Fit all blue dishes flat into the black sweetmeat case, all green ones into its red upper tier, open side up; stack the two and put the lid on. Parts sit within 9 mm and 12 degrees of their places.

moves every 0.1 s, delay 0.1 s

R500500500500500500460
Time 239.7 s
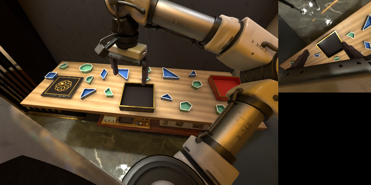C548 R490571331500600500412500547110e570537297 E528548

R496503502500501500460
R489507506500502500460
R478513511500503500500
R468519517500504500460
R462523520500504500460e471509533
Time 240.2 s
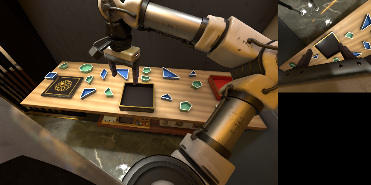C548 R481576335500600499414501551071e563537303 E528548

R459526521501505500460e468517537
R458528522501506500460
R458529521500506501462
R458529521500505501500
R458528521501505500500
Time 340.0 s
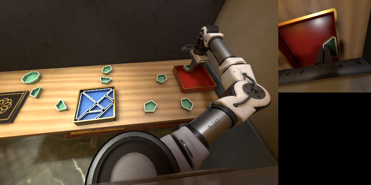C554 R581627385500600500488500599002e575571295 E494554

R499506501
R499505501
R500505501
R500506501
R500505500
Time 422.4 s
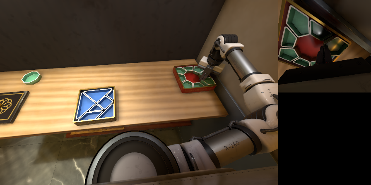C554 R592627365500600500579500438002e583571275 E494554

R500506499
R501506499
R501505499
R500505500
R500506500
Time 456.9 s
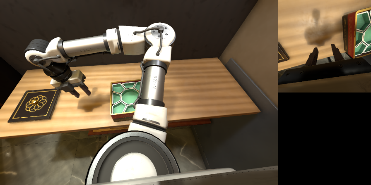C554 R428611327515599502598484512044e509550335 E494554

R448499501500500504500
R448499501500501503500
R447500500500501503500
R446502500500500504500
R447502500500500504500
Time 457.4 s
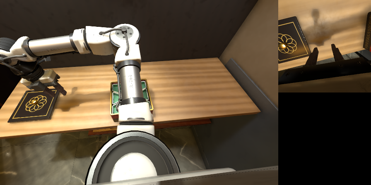C554 R399611327510599501599490511044e483552335 E494554

R448501501500500504500
R448500502500501504500
R448500502500501504500
R449505502500500504500
R454511502500500504500
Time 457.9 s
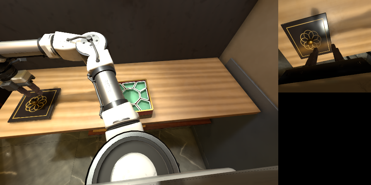C554 R371612328504600500599496510044e459556328 E494554

R467519502
R481525502500500502500
R492523502
R497516501
R500508500
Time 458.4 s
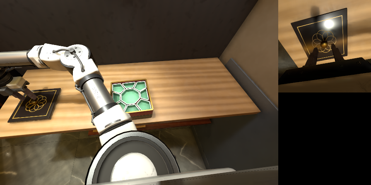C554 R361622328501600500599499510044e450562325 E494554

hold
hold
hold
R499504501
R499509502501500501500
R500513501
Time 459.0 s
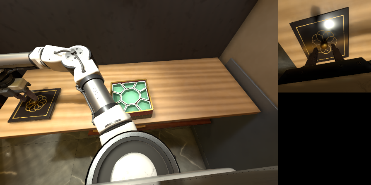C554 R361624328501600500599499510044e451563325 E494554

R501514500
R500513500
R499512501
R499508501
R500505501
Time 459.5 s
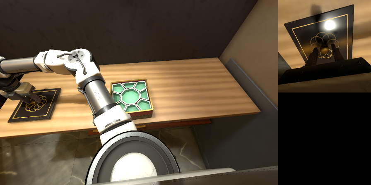C554 R361631329500600501599500510044e451567326 E494554

hold
hold
R500500500500500500460
R500500500500500500460
R500500500500500500460
hold
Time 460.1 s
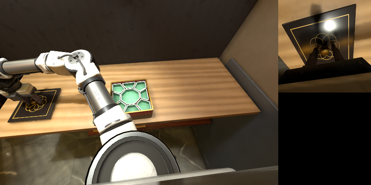C554 R361632329500600501599500510043e451567326 E494554

R500500500500500500464
hold
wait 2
R500494499
R500487499
R501475500
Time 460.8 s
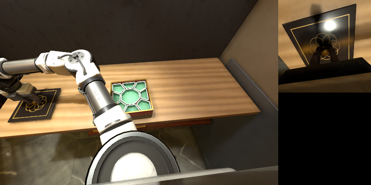C554 R361631329500600501599500510027e451566326 E494554

R502463500
R506455499e507483501
R513454499e512481503
R524461501e524481508
R534470501499500500500e533482512
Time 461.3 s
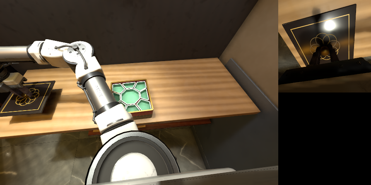C554 R365610328500600501599500510027e457556327 E494554

R542483501
R548495500499500500500
R550500500
R550499500
R550498499499499500500
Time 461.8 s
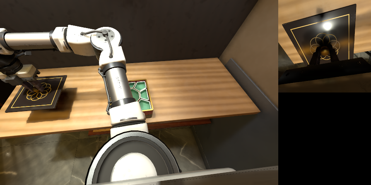C554 R389605329499600500599501510027e482551334 E494554

R551499499
R551500501499500500500
R551500502499500500500
R550500501e551504496
R550499501499500500500e550507494
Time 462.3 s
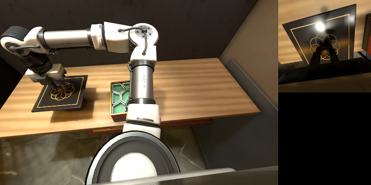C554 R416604329498600500599502511027e510551335 E494554

R550498501e551505490
R550498501499499500500
R549499501
R549499501499500500500
R550499499499500500500
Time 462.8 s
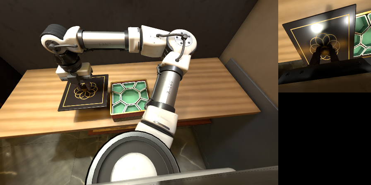C554 R443604330498600499599502512027e537554327 E494554

R550499499
R550500500499500500500e545513472
R550500500
R548501501
R545501501500499500500
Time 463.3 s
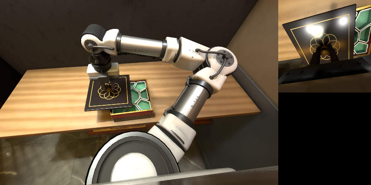C554 R470604330497600498599503512027e561560310 E494554

R538502501
R530503500499500500500
R519505500
R511507500
R505505500
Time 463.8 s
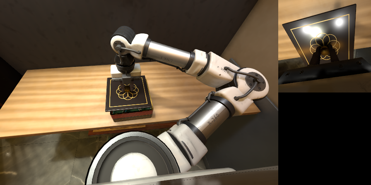C554 R487606330497600497599503513027e571565299 E494554

hold
hold
hold
R499501500
R499503500
R500504500
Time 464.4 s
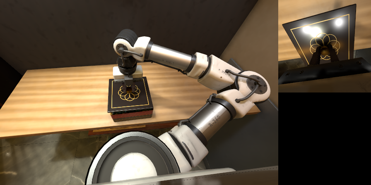C554 R487608330497600497599503513027e572565299 E494554

R500504500
R500505500
R500503502
R501501504
R501500503502500501500
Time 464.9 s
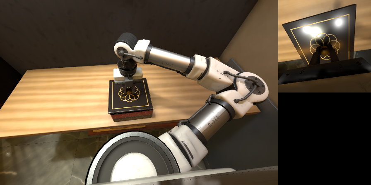C554 R487610331497600497599503513027e572566299 E494554

R502501501503500501500
R503500500503500501500
R503500500
R502501499501500498500
R501502499501500496500
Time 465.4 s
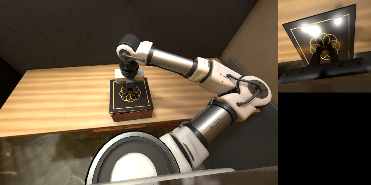C554 R488611331497600501599503513027e573567297 E494554

R500503500500500496500e497499506
R499502500
R499501500
hold
hold
hold
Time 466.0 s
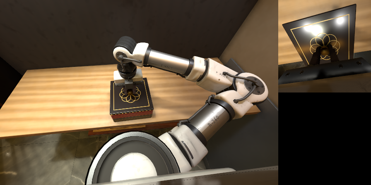C554 R488612331500600501599500513027e572567299 E494554

hold
R500500499
hold
hold
R500500499
hold
R500501499500500500514
R500501500500500500513
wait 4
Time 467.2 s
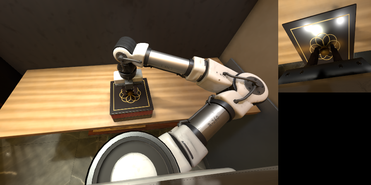C554 R488613330500600501599500513040e572567299 E494554

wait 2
R500496500
R500491500
R500485500
R500480500500500500520e499481497
R500472498e498475496
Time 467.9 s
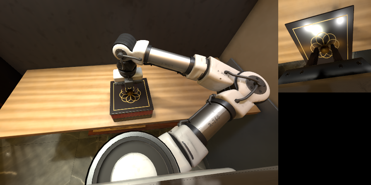C554 R488608330500600501599500513040e571562298 E494554

R500464496e498467492
R500464493e499463487
R501469489e499472487
R502481484
R503493482
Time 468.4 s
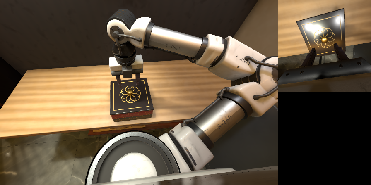C554 R488591326500600501599500513060e571548293 E494554

R502499485
R501500489
hold
hold
hold
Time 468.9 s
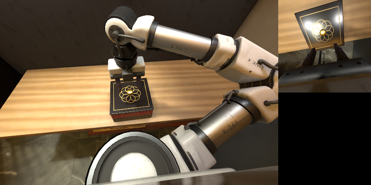C554 R489590320500600501599500513060e573548290 E494554

hold
hold
hold
hold
hold
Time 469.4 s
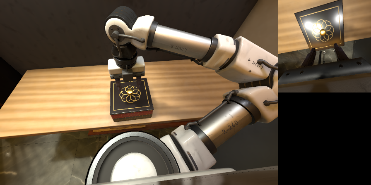C554 R489590320500600501599500513060e573548290 E494554

hold
hold
hold
hold
hold
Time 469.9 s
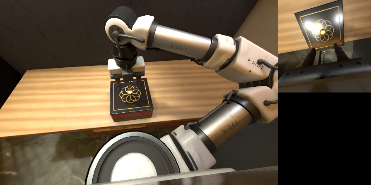C554 R489590320500600501599500513060e573548290 E494554

done
